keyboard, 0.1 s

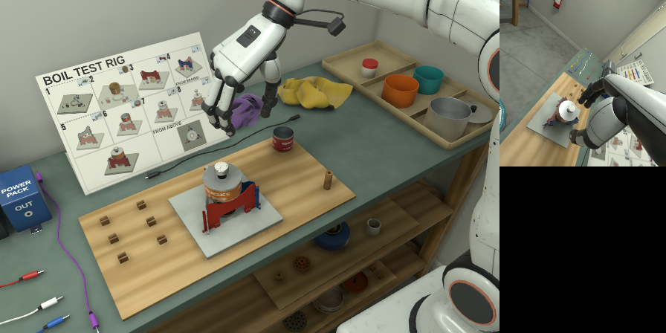R -9 509 689, -2 100 3, -84 0 -54, 69, tips 21 21 177, 34 111 178, 9 112 178, -14 58 93, -30 55 85. Base. Camera 1629, 0 68 73, 100 0 0

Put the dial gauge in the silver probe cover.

> r1 z20 thumb 0 -1 0 index 0 1 0 middle 0 1 0
